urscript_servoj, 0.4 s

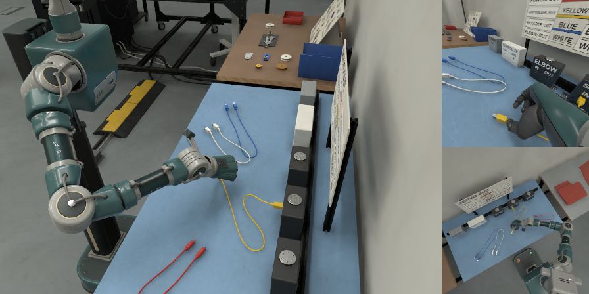R joints 43 48 -63 105 71 -40 23, 491 -18 53, -20 44 -87, 86 51 7, 13, tips 14 27 124, 15 67 125, 7 44 74, -10 40 66, -21 39 59. Torso joints 707. Base. Camera 716 -843 845, -21 75 -63, 97 24 -3
servoj([0.7465, 0.8305, -1.1062, 1.8377, 1.2358, -0.6968, 0.3980])
rq_move(219)
set_thumb([0.014, 0.027, 0.124])
set_index([0.015, 0.067, 0.125])
set_middle([0.007, 0.044, 0.074])
set_ring([-0.010, 0.040, 0.066])
set_little([-0.021, 0.039, 0.059])
set_torso([0.707])
set_base([0.000, 0.000, 0.0000])

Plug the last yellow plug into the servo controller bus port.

servoj([0.7024, 0.7870, -1.1293, 1.8128, 1.1646, -0.6680, 0.4256])
set_thumb([0.015, 0.027, 0.124])
set_little([-0.021, 0.040, 0.059])
set_base([0.000, 0.000, 0.0006])
